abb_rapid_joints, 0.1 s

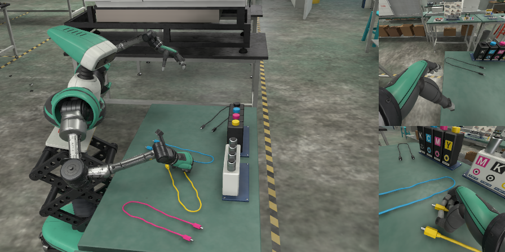R joints 20 62 2 104 92 -65 4, 520 -308 816, -12 48 -87, 97 25 1, 4, tips 18 32 106, 18 59 108, 6 44 74, -10 40 66, -22 39 60. L joints 101 94 -59 120 100 -65 52, 492 300 1046, 12 -53 -84, -98 -21 -1, 96, tips 15 12 123, 21 -106 124, 4 -106 125, -13 -107 122, -28 -104 102. Torso joints 146. Base. Camera 542 -1672 1754, 1 88 -48, 100 -3 -3
T_ROB_R: MoveAbsJ [19.6,61.6,2.0,103.6,91.8,-65.3,3.7], vmax, fine, tool0;
T_ROB_R: g_MoveTo 4.0;
T_ROB_R: Set_thumb [18.1,32.2,105.9];
T_ROB_R: Set_index [18.4,58.6,107.6];
T_ROB_R: Set_middle [6.2,43.7,74.2];
T_ROB_R: Set_ring [-10.1,40.4,65.7];
T_ROB_R: Set_little [-21.5,39.3,59.7];
T_ROB_L: MoveAbsJ [101.1,94.1,-59.5,120.2,99.9,-64.7,52.4], vmax, fine, tool0;
T_ROB_L: g_MoveTo 96.0;
T_ROB_L: Set_thumb [15.1,12.0,123.1];
T_ROB_L: Set_index [21.1,-105.7,124.2];
T_ROB_L: Set_middle [4.0,-106.2,125.3];
T_ROB_L: Set_ring [-12.5,-106.9,121.5];
T_ROB_L: Set_little [-28.1,-104.4,102.2];
Set_torso [146.4];
Set_base [0.0,0.0,0.0];

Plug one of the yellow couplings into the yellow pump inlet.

T_ROB_R: MoveAbsJ [19.4,61.5,1.9,103.5,91.8,-65.3,3.6], vmax, fine, tool0;
T_ROB_R: g_MoveTo 0.0;
T_ROB_R: Set_thumb [20.0,50.3,96.5];
T_ROB_R: Set_index [22.3,41.5,97.1];
T_ROB_R: Set_middle [6.2,43.7,71.3];
T_ROB_R: Set_ring [-10.1,40.4,63.2];
T_ROB_R: Set_little [-20.6,39.3,57.8];
T_ROB_L: MoveAbsJ [101.1,94.0,-59.4,120.1,99.8,-64.8,52.5], vmax, fine, tool0;
Set_base [0.2,0.0,0.0];
